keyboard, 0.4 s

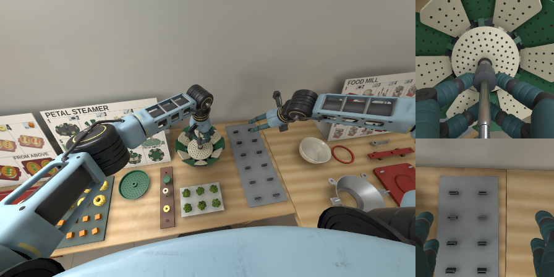R 247 531 414, -8 91 42, 98 0 19, 112, tips 18 -66 131, 19 65 131, -19 65 132, -19 -65 131. L -26 584 384, 0 100 -1, -85 1 53, 19, tips 19 18 130, 19 -18 131, -19 -5 126, -19 6 126. Base. Head -9 57. Camera 705, 0 84 54, 100 0 0

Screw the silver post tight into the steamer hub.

L> d4 s4 e16 x15
